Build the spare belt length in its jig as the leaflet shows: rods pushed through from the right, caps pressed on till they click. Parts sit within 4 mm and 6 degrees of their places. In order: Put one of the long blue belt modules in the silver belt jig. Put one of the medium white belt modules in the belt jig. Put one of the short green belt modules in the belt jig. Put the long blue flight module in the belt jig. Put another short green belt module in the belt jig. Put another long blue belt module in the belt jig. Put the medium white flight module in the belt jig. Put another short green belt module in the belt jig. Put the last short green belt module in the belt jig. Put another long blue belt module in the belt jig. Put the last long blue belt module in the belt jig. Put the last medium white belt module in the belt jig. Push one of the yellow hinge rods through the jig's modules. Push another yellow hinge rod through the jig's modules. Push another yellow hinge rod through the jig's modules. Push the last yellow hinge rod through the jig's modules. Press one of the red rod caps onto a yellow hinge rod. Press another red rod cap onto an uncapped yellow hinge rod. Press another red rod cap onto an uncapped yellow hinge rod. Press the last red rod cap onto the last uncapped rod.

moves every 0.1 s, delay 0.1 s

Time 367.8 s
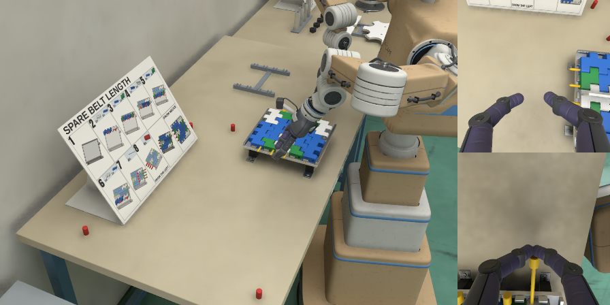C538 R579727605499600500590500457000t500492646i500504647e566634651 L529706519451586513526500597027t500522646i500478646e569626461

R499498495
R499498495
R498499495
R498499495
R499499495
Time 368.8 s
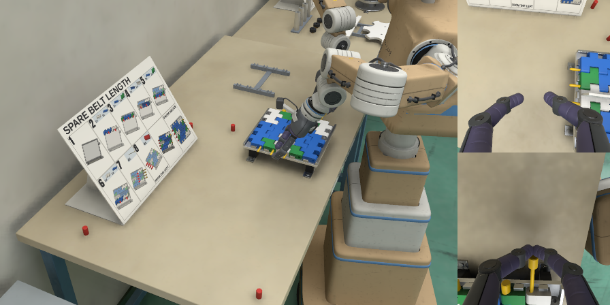C538 R576727599499600500590500457000t500492646i500504647e566634646 L529706519451586513526500597027t500522646i500478646e569626461

R498499495
R498499495
R498499496
R499499496
R499498496
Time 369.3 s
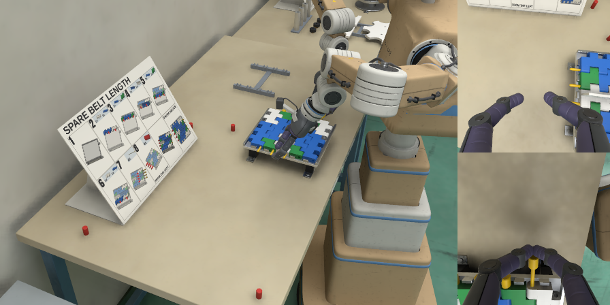C538 R575727596499600500590500457000t500492646i500504647e566634644 L529706519451586513526500597027t500522646i500478646e569626461

R499498495
R499498495
R499499496
R499499496
R499499496
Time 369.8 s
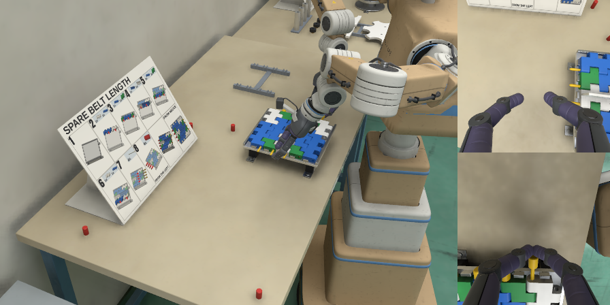C538 R573727594499600500590501457000t500492646i500504647e566634642 L529706519451586513526500597027t500522646i500478646e569626461

R499499495
R498499495
R498499495
R499499496
R499499496
